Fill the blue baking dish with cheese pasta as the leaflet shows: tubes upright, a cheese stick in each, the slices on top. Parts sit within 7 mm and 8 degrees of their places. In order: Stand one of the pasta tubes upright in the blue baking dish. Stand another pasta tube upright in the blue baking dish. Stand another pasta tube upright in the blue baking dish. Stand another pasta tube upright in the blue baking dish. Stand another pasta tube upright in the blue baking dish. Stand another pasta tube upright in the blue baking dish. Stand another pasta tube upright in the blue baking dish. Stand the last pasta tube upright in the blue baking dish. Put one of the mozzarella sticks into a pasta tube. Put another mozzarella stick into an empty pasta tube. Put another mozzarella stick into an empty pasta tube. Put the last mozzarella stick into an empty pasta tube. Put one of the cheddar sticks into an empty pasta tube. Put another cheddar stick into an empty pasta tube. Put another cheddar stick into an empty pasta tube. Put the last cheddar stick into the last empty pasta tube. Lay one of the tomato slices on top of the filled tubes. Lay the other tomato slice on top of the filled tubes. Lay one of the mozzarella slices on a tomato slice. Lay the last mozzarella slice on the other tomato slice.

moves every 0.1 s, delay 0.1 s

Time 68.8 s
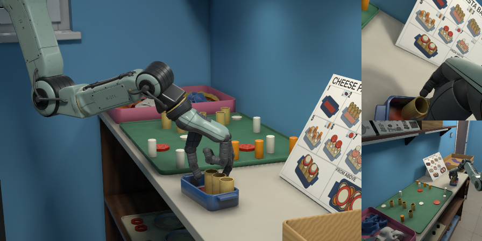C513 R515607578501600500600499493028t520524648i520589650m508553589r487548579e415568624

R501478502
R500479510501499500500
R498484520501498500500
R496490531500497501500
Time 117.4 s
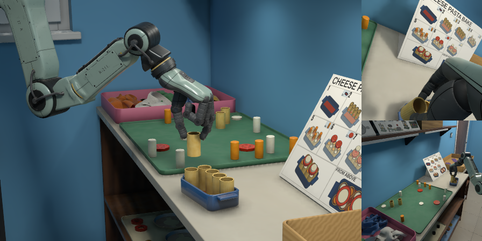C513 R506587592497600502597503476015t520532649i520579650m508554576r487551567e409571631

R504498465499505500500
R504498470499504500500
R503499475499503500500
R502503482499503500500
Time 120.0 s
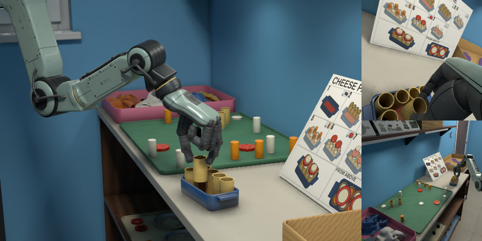C513 R508596572497600502594503465015t520532649i520579650m508554576r487551567e414569624

R501504500
R500504500
R499505501
R499504501
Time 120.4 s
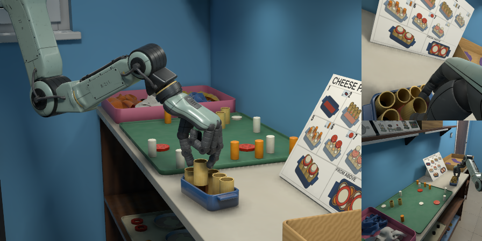C513 R508598572497600502594503465015t520532649i520579650m508554576r487551567e414569625

R499503502
R499503502
R499504503
R498504503
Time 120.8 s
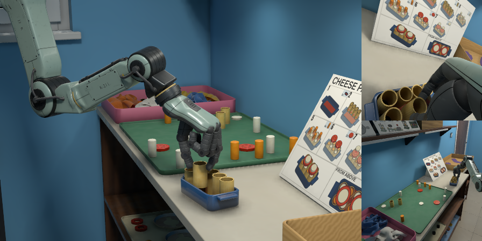C513 R508600573498600502594503465015t520532649i520579650m508554576r487551567e413569625

R498503503
R498502502
R499502502
R499503502
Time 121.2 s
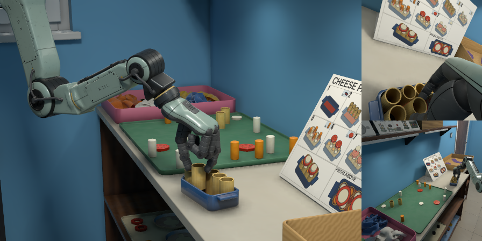C513 R507602574498600502594503465015t520532649i520579650m508554576r487551567e411570626

R499503502
R500503501
R500503500
R500503500
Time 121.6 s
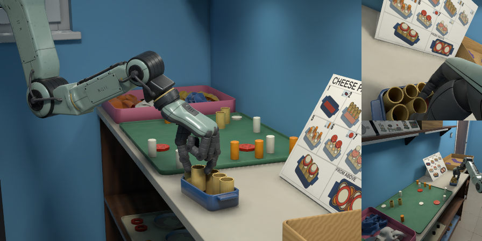C513 R507603575498600502594503465015t520532649i520579650m508554576r487551567e411570627

R500503501
R500502501
hold
R499500500
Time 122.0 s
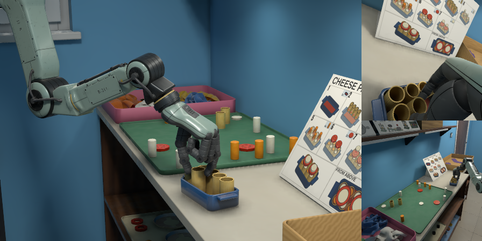C513 R507604575497600502594503465015t520532649i520579650m508554576r487551567e410570627

hold
R500500500
Rt500508498i501492498
Rt500503500i500497500
Rt500499500i500501500
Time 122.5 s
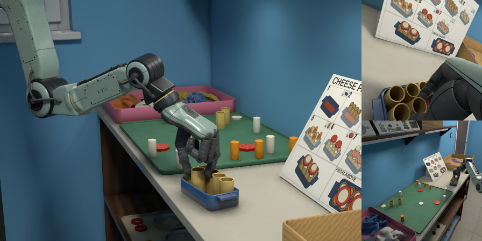C513 R507604575498600502594503465015t519532649i520579650m508554576r487551567e410570627

hold
Rt500499500i500501500
Rt500499500i500501500
Rt500497500i499503500
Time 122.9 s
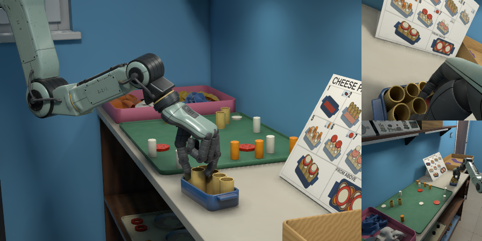C513 R507604575498600502594503465018t519530649i520581650m508554576r487551567e410570627

Rt500497500
Ri500503500m500499503r500499502
Rm500499507r500499506
Rm500500507r500499506
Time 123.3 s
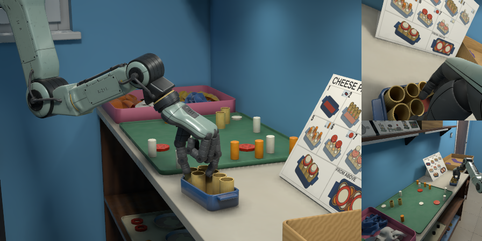C513 R507604575498600502594503465022t519528649i520584650m508553577r487551568e410570627

Rm500500505r500499505
hold
hold
R500494500
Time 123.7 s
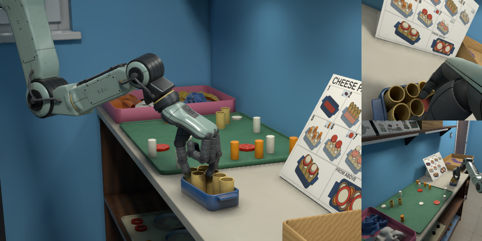C513 R507604575498600502594503465022t519527649i520584650m508553584r487549574e410570627

R500488500
R500484502m500500502r500499502
R501482507500499500500m500500503r500499504
R503487519500497500500
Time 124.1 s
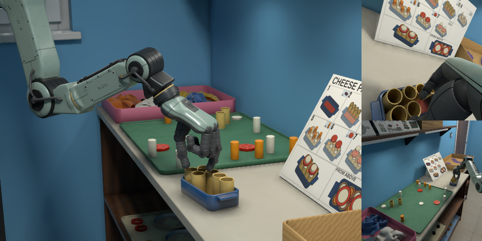C513 R507600575498600502594503465022t519527649i520585650m508552585r487549575e411570627

R505493531500496500500m499500503r500500503
R507498539500495500500
R508500543500494500500m500500502
R507500543500495500500
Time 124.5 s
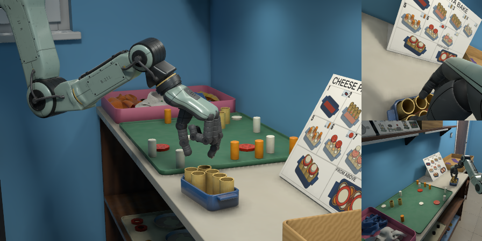C513 R509596588498600502596503471022t519527649i520585650m508552588r487548579e410570630

R507501543501495500500
R507501542501494499500
R506500542501494499500
R506500543501494500500
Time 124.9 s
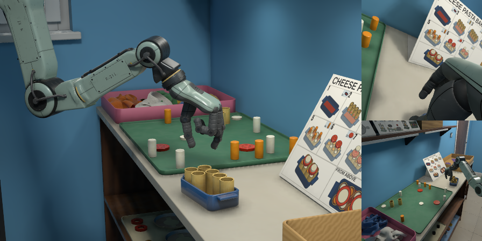C513 R512596607498600501598502479022t519527649i520585650m508552589r487548579e407571635

R507500543500494500500
R508499543500495500500
R509498543501495500500
R509498542501494499500
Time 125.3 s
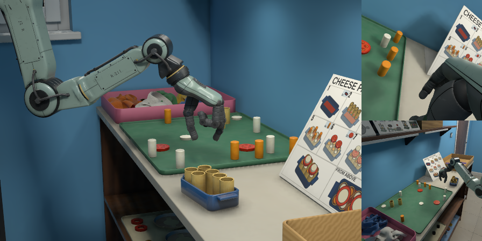C513 R514596626498600500599502487022t519527649i520585650m508552589r487548579e406572639

R508499542501494499500
R507500542501494500500
R507500542500494500500
R507501542500495500500
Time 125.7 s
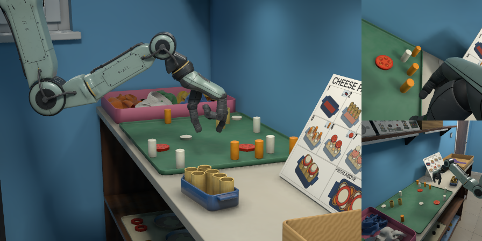C513 R517595645498600501600502496022t519527649i520585650m508552589r487548579e408571642

R507501543501495500500
R507500544501494499500
R507500543501494499500
R507500543501494500500
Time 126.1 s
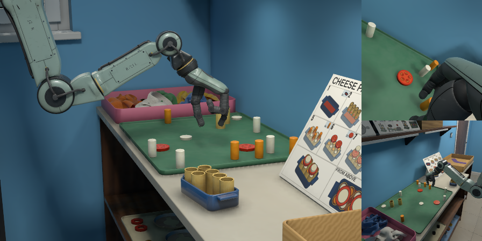C513 R520596665499600500600501505022t519527649i520585650m508552589r487548579e412571646

R508499542500495500500
R509499542500495500500
R508499543501494499500
R508499542501494499500
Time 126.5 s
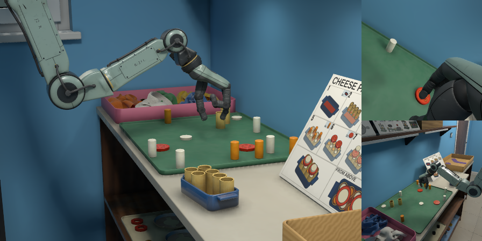C513 R523596684498600499599502513022t519527649i520585650m508552589r487548579e418569651

R507499541501495500500
R507500541501495500500
R508500542500494499500
R508500543500494499500
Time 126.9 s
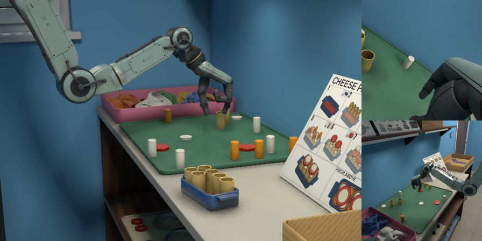C513 R526595703498600500598502521022t519527649i520585650m508552589r487548579e424566658

R506501543501495500500
R506500543501495499500
R507499542500494499500
R507499538500495500500
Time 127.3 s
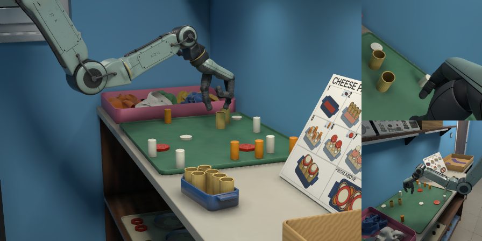C513 R529596723499600499596501529022t519527649i520585650m508552589r487548579e430562666

R506500535501496500500
R505500530501496499500
R504499525501496499500
R503502518
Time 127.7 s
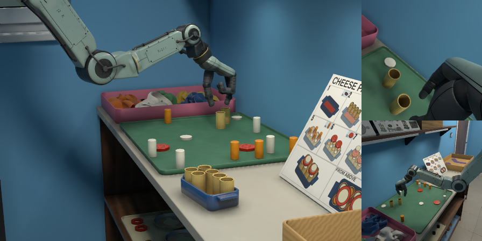C513 R531596739499600499593501536022t519527649i520585650m508552589r487548579e436556675

R501507510500499500500
R501509504
R501508501
R500505499
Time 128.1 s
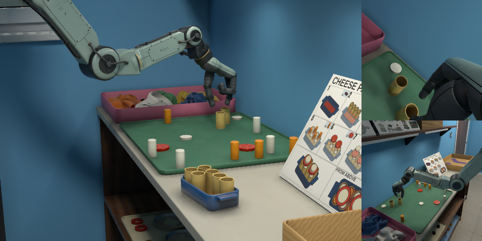C513 R532598744499600499592501539022t519527649i520585650m508552589r487548579e438554678

hold
hold
hold
R500504500i499501500
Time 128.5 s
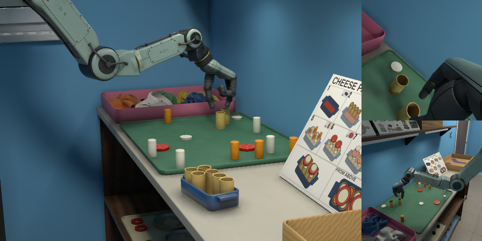C513 R532599744499600499592501539022t519527649i520585650m508552589r487548579e437554677

R500509500t500496500i499504500
R500511499
R500510499
R500509499
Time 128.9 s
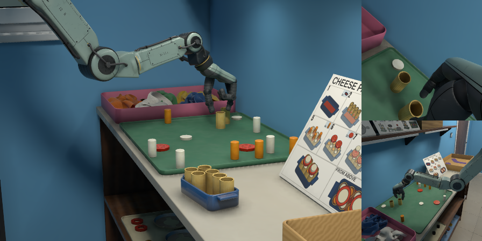C513 R532603744499600499592501539027t519524649i519589650m508552589r487548579e437554677

R500508499
R500507499
R500505500
R500503500
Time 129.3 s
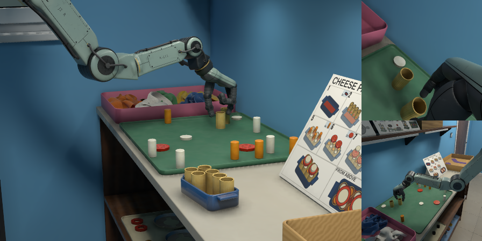C513 R532607743499600499592501539028t519523649i519589650m508552589r487548579e437555677

hold
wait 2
Rt501505500i501494500
Rt501507500i501493500
Ri501493500
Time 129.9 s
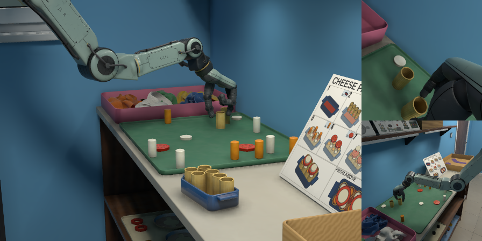C513 R532607744499600499592501539027t519524649i519588650m508552589r487548579e437555677

Rt500505500i501493500
Rt500504500i501493500
Rt500504500i500496500
Rt500503499i500496499
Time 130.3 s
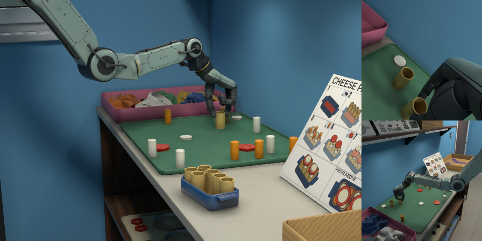C513 R532607744499600499592501539016t520531649i521580651m508552589r487548579e437555677

Rt500507498i500492497m500500497r500500498
Rt501510497i502489496m500500496r500500496
Ri502490497
Rt501511498m500500496r500500496
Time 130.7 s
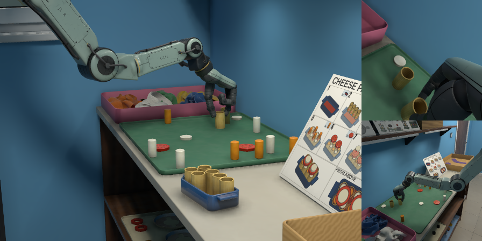C513 R532607744499600499592501539015t520531649i520578650m508553587r487549577e437555677

R500497500i501490498m500500496r500500497
R500491500m500500496r500500497
R500484501m500500496r500501497
R500478501
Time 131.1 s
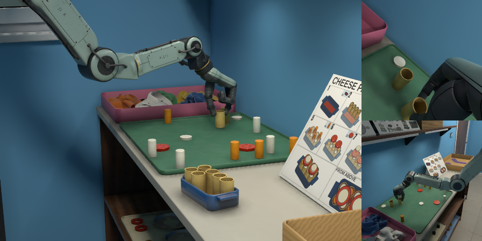C513 R532605744499600499592501539015t520532649i521579650m508553582r487549573e437555677

R500473500m500500496r500501497
R500468498
R499470490500501500500m500501497r500501497
R498479479500502500500
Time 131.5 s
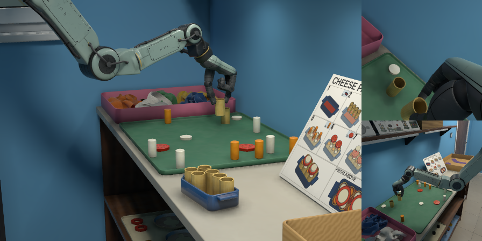C513 R532593743500600500592500539015t520532649i521579650m508553577r487550570e438554677

R496489469500503501500
R494495462500505501500r500501499
R494500458500506501500
R494501457499505501500
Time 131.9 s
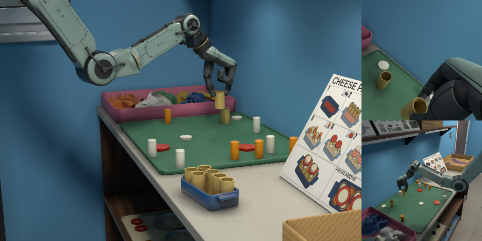C513 R531587731500600500594500534015t520532649i521579650m508554576r487551567e435558671

R494501457499505501500
R494500456499505501500
R494500455499505501500
R494501455500506501500
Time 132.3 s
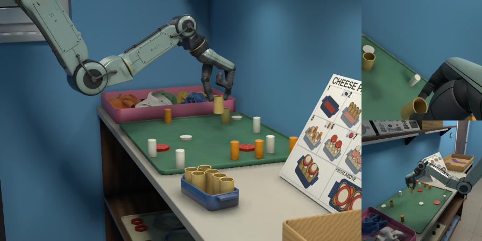C513 R528587711499600500596501526015t520532649i521579650m508554576r487551567e430563662

R495501456500506500500
R495500456499505500500
R494501457499505501500
R493502456499505501500
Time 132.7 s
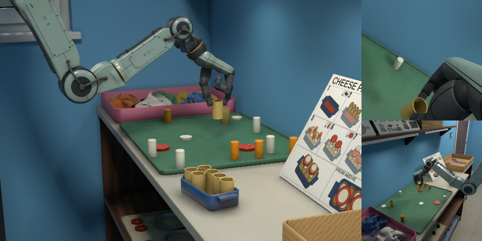C513 R526587691499600500598501518015t520532649i521579650m508554576r487551567e424566654

R493501456499505501500
R493500457499506501500
R494499457499506500500
R495499456499505500500
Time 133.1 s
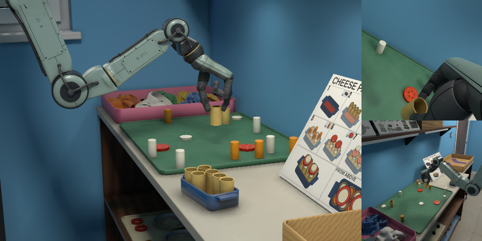C513 R524587672498600500600502510015t520532649i521579650m508554576r487551567e419569648

R495499456499505501500
R495500457500505501500
R495499458500505500500
R494498458499506500500
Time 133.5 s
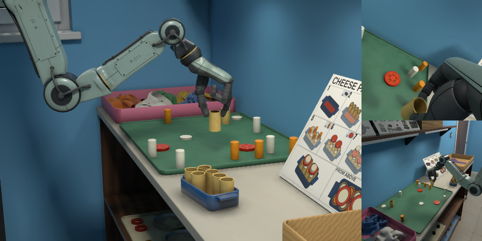C513 R522587652498600500600502502015t520532649i521579650m508554576r487551567e416570643

R493499458499506501500
R493500457499505501500
R494501457499505501500
R494501458499505500500
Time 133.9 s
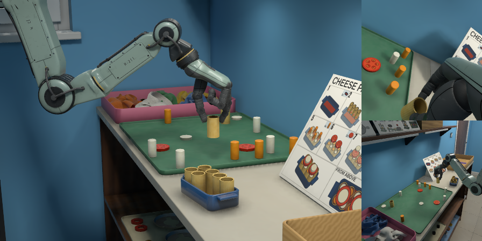C513 R520586633497600500600503494015t520532649i521579650m508554576r487551567e415570639

R494500457500505500500
R494500457500505501500
R495501457499506501500
R495501457499506500500
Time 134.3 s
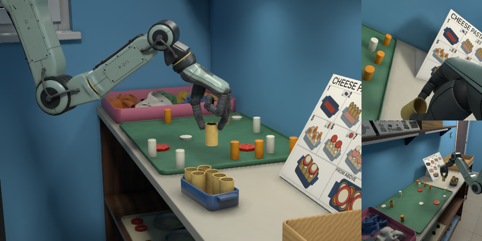C513 R517587613497600501599503486015t520532649i521579650m508554576r487551567e415570634

R494500457499505500500
R494499458499505500500
R495499458499506500500
R495499457499506501500
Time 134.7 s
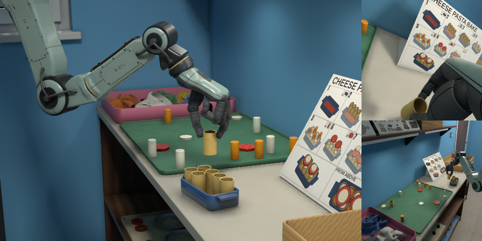C513 R515587594497600501597503478015t520532649i521579650m508554576r487551567e417569629

R496500459499505501500
R497500462499504500500
R496500467500504500500
R496500472500504500500
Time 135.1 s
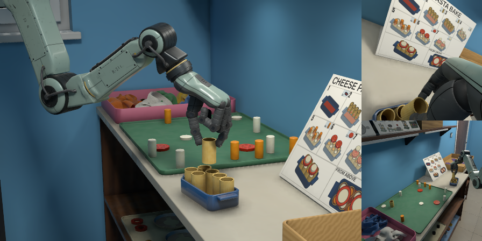C513 R514587575496600501595504470015t520532649i521579650m508554576r487551567e420566622

R496502479499503500500
R497505486
R499508492499501500500
R500508496
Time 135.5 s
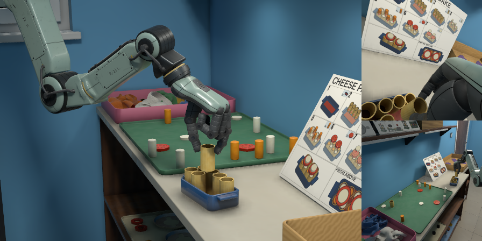C513 R513588566496600501594504466015t520532649i521579650m508554576r487551567e421565618

R500507499
hold
hold
hold
